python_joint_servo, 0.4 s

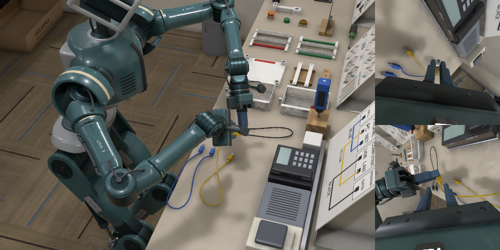R joints 63 44 -60 110 -88 58 -135, 466 -42 184, 17 75 -64, 25 -66 -71, 30. L joints 99 36 -106 106 -91 41 -76, 494 18 142, 27 -53 -80, 46 -66 60, 12. Torso joints 345. Base. Camera 753 -1365 1293, -24 74 -63, 95 31 0
right.servo_j([1.099, 0.776, -1.049, 1.915, -1.529, 1.018, -2.354])
right.gripper.move(0.030)
left.servo_j([1.720, 0.624, -1.857, 1.842, -1.590, 0.709, -1.326])
left.gripper.move(0.012)
torso.move(0.345)
base.move(0.000, 0.000, 0.000)

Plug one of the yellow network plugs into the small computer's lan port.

right.servo_j([1.099, 0.752, -1.063, 1.914, -1.560, 1.007, -2.329])
left.servo_j([1.645, 0.704, -1.788, 1.853, -1.486, 0.609, -1.680])
left.gripper.move(0.000)
